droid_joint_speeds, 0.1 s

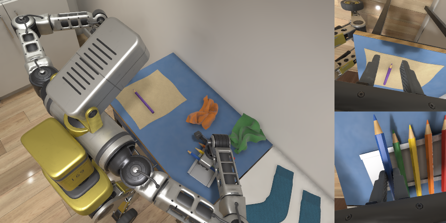R joints 100 82 -112 125 -96 79 -53, 331 -336 865, 0 0 -100, 99 11 0, 13. L joints 88 76 -89 105 -72 82 110, 393 312 924, -4 -34 -94, 99 -14 0, 39. Torso joints 372. Base. Camera -84 -361 1789, 45 28 -85, 67 -73 11

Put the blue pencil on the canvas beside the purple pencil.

[-0.20, -0.67, 0.10, 0.15, -0.11, -0.19, 0.90, 0.92, 0.65, 0.01, -0.80, 0.03, 0.11, -0.21, -0.05, 0.65, 0.019, 0.000, 0.000, 0.00]
